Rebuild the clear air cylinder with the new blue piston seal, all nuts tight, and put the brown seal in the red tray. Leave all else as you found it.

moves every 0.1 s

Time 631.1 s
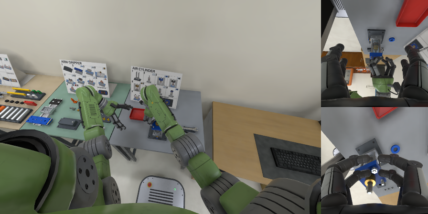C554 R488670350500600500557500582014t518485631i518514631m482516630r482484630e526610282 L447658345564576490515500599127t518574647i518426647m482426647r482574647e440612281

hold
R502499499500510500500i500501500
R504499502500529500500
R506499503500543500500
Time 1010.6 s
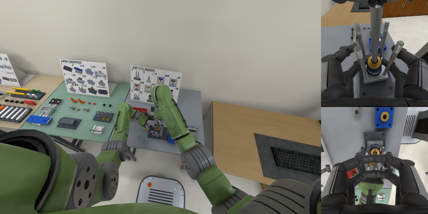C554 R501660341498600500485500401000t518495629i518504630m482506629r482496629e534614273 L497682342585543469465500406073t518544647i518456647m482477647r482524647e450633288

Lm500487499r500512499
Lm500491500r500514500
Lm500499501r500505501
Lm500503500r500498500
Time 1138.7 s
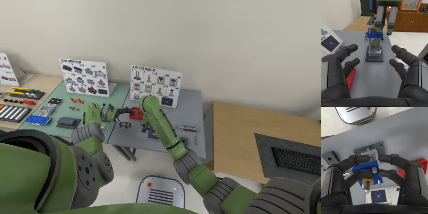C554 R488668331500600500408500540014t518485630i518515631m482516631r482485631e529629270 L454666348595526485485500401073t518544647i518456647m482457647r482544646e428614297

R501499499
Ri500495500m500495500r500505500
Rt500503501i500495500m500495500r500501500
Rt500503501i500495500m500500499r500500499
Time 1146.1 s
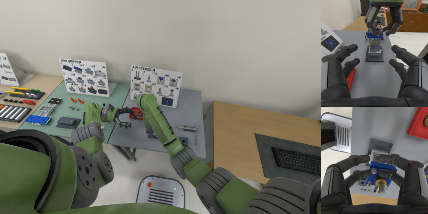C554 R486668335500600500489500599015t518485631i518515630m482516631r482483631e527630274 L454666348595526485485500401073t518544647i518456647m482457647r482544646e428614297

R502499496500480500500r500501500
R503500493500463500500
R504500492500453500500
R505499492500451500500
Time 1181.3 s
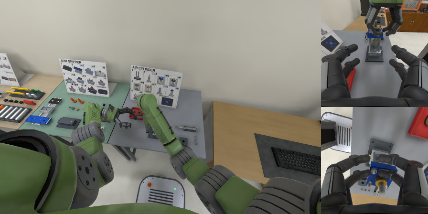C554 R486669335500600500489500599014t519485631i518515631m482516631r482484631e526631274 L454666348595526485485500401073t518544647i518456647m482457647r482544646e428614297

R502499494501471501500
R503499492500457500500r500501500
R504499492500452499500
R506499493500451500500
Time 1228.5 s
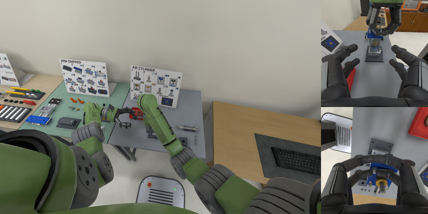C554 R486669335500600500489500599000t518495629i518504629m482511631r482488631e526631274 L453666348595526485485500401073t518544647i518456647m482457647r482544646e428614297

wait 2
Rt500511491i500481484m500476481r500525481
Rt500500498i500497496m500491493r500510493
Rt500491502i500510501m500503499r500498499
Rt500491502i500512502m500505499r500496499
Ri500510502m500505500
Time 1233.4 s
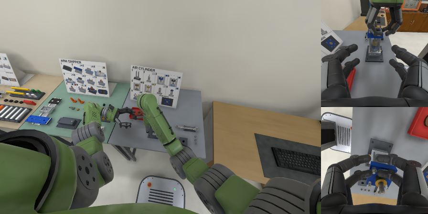C554 R486669335500600500489500599012t518485631i518513630m482514630r482486630e526631274 L453666348595526485485500401073t518544647i518456647m482457647r482544646e428614297

R501499498t500499500
R501499497500497500500i500501500m500499500r500499501
R502499495500481500500m500499500r500501500
R503499493500463500500
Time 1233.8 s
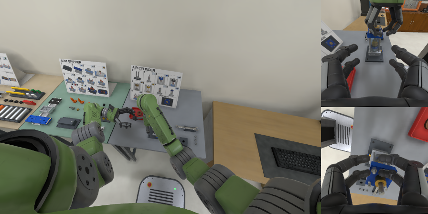C554 R486669335500600500485500599015t518484631i518515631m482516631r482483631e527632274 L454666348595526485485500401073t518544647i518456647m482457647r482544646e428614297

R504499492500453500500
R505499493500451500500
R506499493500452500500
R507499494500455500500
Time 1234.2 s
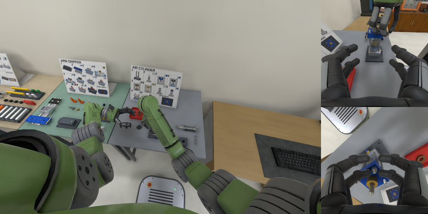C554 R487669332500600500422500563015t518484631i518515631m482515631r482484631e528632271 L454666348595526485485500401073t518544647i518456647m482457647r482544646e428614297

R505499496500471500500
R502500498500488500500
R501500499
hold
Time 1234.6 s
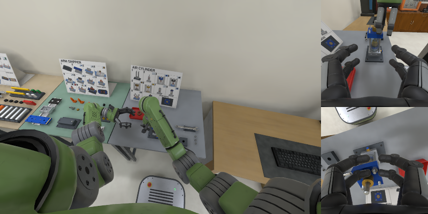C554 R488669331500600500408500540015t518484631i518515631m482515631r482484631e529632271 L454666348595526485485500401073t518544647i518456647m482457647r482544646e428614297

R501498499
R501495499
R501491499
R504485496
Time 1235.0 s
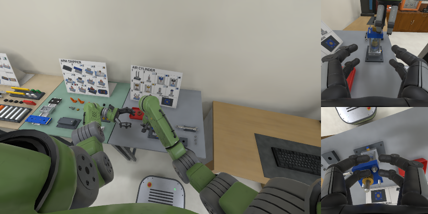C554 R488667331500600500408500540015t518484631i518515631m482515631r482484631e529631271 L454666348595526485485500401073t518544647i518456647m482457647r482544646e428614297

R507481492500499500500
R513481485500498500500
R517485481500497500500
R513491486
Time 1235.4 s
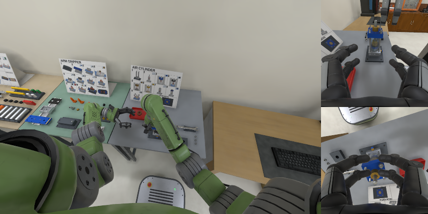C554 R492661327500600500408500538015t518484631i518515631m482515631r482484631e533626266 L454666348596526485485500401073t518544647i518456647m482457647r482544646e428614297

R505496494
hold
hold
hold
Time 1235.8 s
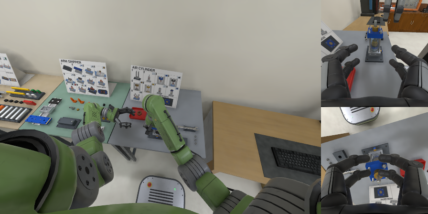C554 R494659326500600500407500537015t518484631i518515631m482515631r482484631e533625265 L453666348595526485485500401073t518544647i518456647m482457647r482544646e428614297

hold
R513499491500499500500t500499500i500502500m500502500r500499500
R525499485500497500500
R532502484500496500500i500501500
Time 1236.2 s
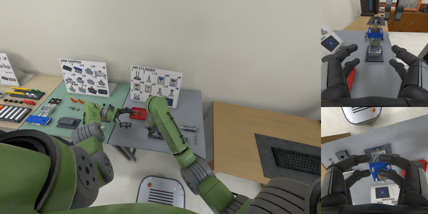C554 R499659323500600500406500535017t518484631i518517631m482516631r482484631e537625261 L454666348595526485485500401073t518544647i518456647m482457647r482544646e428614297

R534505489500496500500
R535509492499497499500
R535510494499497499500
R534510495500497500500
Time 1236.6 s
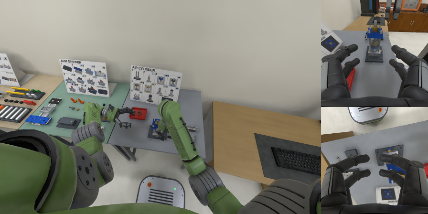C554 R512662319500600500405500531017t518483631i518517631m482517631r482483631e543627254 L453666348595526485485500401073t518544647i518456647m482457647r482544646e427614297

R535509494500496500500
R536509493500496499500
R536509494500497499500
R534512494500497499500
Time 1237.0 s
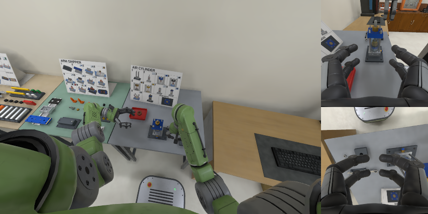C554 R527666317499600500403499526017t518483631i518517631m482517631r482483631e548630248 L453666348595526485485500401073t518544647i518456647m482457647r482544646e428614297

R533514495500497499500
R531517496500497500500
R530520497500498500500
R530522498500498499500
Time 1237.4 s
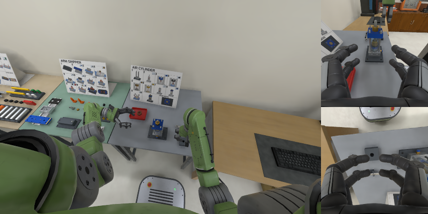C554 R539673316499600499402499522017t518483631i518517631m482517631r482483631e551633243 L453666348595526485485500401073t518544647i518456647m482457647r482544646e427614297

R530522498500498499500
R529521498501497500500
R529522498
R529523498501498499500
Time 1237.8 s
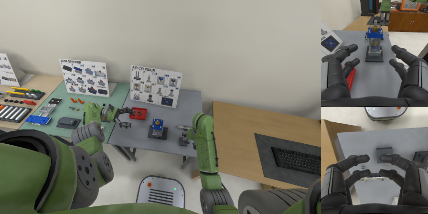C554 R550682315499600500402499518017t518483631i518517631m482517631r482483631e552636240 L453666348595526485485500401073t518544647i518456647m482457647r482544646e427614297

R528523498500498499500
R525525498500498499500
R521527498
R514528498501499500500
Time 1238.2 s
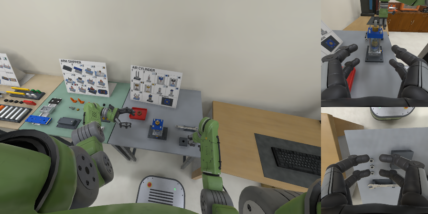C554 R561692315500600499401500516017t518483631i518517631m482517631r482483631e552639239 L453666348595526485485500401073t518544647i518456647m482457647r482544646e427614297

R508526498
R503520498
R501512499
hold
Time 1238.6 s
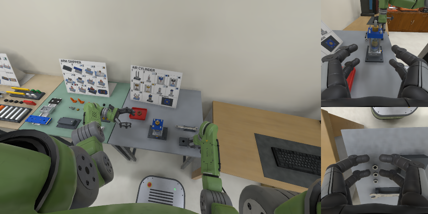C554 R564702315500600500401500515017t518483631i518517631m482517631r482483631e552640238 L453666348595526485485500401073t518544647i518456647m482457647r482544646e427614297

hold
hold
R500503500e500506502
R500506500
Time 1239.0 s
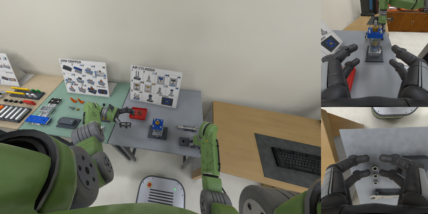C554 R564703315500600500401500515017t518483631i518517631m482517631r482483631e552640238 L453665348595526485485500401073t518544647i518456647m482457647r482544646e427613297

R500506500
R500504500
R500504499
R501503499
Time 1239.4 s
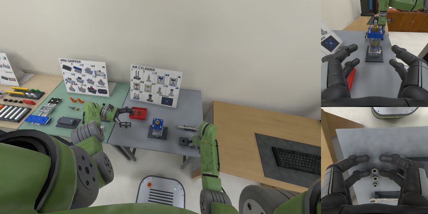C554 R563704315500600500401500515017t518483631i518517631m482517631r482483631e552641238 L453665348595526485485500401073t518544647i518456647m482457647r482544646e427613297

hold
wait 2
R500500499t500506500i500495500m500495500r500506500
hold
Ri500495500m500495500
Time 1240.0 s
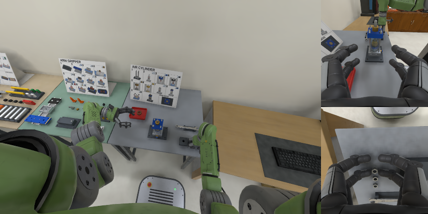C554 R563705315500600500401500515010t518488631i518514631m482514631r482487631e552641238 L453665348595526485485500401073t518544647i518456647m482457647r482544646e427613297

Rt500503500i500495500m500495500r500506499
Rt500503500i500495500m500499500r500501499
Rt500503500i500495500
Rt500504500i500495500m500500499
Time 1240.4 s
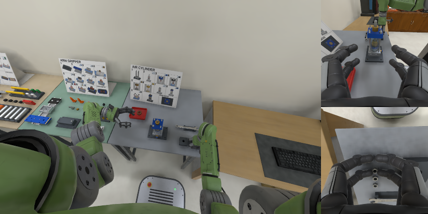C554 R563705315500600500401500515001t518491631i518508631m482513631r482488631e552641239 L453665348595526485485500401073t518544647i518456647m482457647r482544646e427613297

Rt500504500i500496500
Rt500501499i500497498m500496498r500504498
Rt500501497i500495496m500493497r500506497
Rt500503497i500494496m500492497r500507497
Rt500503498
Rm500492497r500508497
Rt500504498i500494497m500491496r500509496
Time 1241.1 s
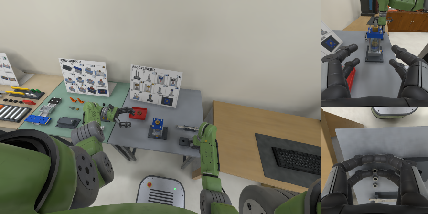C554 R563704315500600500401500515000t518493630i518505630m482512631r482489631e552641239 L453665348595526485485500401073t518544647i518456647m482457647r482544646e428613297

Ri500493496
Ri500492496m500490495r500510495
Rt500505497i500492495m500489494r500511494
Rt500506497i500491495m500488494r500512494
Rt500506496i500490494m500487493r500513493
R501499499t500507496
R501497499i500489493m500486492r500514492
R500494499t500507495i500488492m500485491r500515491
R500491500t500508495m500484491r500516491
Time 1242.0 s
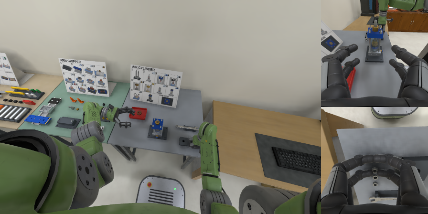C554 R563703315500600500401500515000t518494630i518505630m482512631r482489631e552641238 L453665348595526485485500401073t518544647i518456647m482457647r482544646e427613297

R500492500t500508494i500487491m500483490r500516490
Rt500509494i500486490r500517489
Rm500482489r500518489
R501499499i500485490m500481488r500519488
Rt500510493i500484489m500480487r500519487
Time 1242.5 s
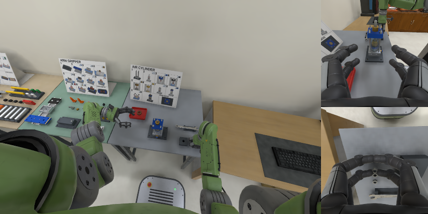C554 R563701315500600500401500515000t518494630i518504629m482512631r482489631e552641239 L453665348595526485485500401073t518544647i518456647m482457647r482544646e427613297

R501498499500499500500r500520487
R500495499500497500500t500511492i500483488m500479486r500521486
R500490500500493500500i500482487m500478485r500521485
R500483500500488500500t500512492r500522485
